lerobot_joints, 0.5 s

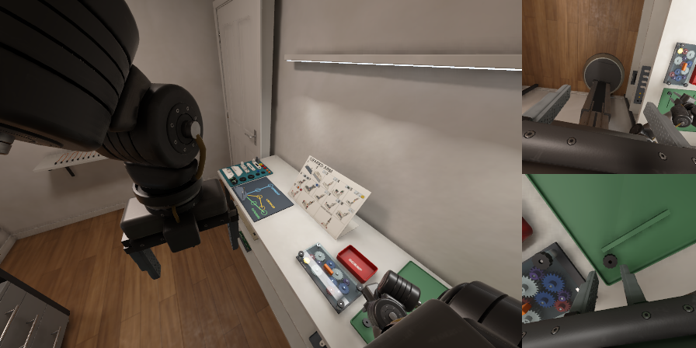R joints -21 -1 35 125 36 -110 33, 184 -461 63, 1 0 -100, -98 17 -1, 34. L joints 141 4 -93 119 -60 43 -144, 316 -1 537, 0 0 -100, 0 -100 0, 110. Torso joints 935. Base. Head -23 34. Camera 131 -35 799, 76 -32 -57, -39 -92 0
{"right_j1.pos": -21.1, "right_j2.pos": -0.8, "right_j3.pos": 35.1, "right_j4.pos": 124.8, "right_j5.pos": 35.6, "right_j6.pos": -110.1, "right_j7.pos": 32.7, "right_grip.pos": 30, "left_j1.pos": 141.3, "left_j2.pos": 3.6, "left_j3.pos": -93.2, "left_j4.pos": 119.1, "left_j5.pos": -59.6, "left_j6.pos": 43.4, "left_j7.pos": -143.6, "left_grip.pos": 100, "t1.pos": 934.7, "forward.pos": 0.0, "left.pos": 0.0, "turn_left.pos": 0.0, "pan.pos": -22.8, "tilt.pos": 34.4}

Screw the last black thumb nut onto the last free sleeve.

{"right_j1.pos": -20.5, "right_j2.pos": -2.2, "right_j3.pos": 36.1, "right_j4.pos": 122.4, "right_j5.pos": 36.0, "right_j6.pos": -107.3, "right_j7.pos": 26.6, "right_grip.pos": 30, "left_j1.pos": 141.3, "left_j2.pos": 3.6, "left_j3.pos": -93.2, "left_j4.pos": 119.1, "left_j5.pos": -59.6, "left_j6.pos": 43.4, "left_j7.pos": -143.6, "left_grip.pos": 100, "t1.pos": 934.7, "forward.pos": 0.0, "left.pos": 0.0, "turn_left.pos": 0.0, "pan.pos": -22.9, "tilt.pos": 34.4}
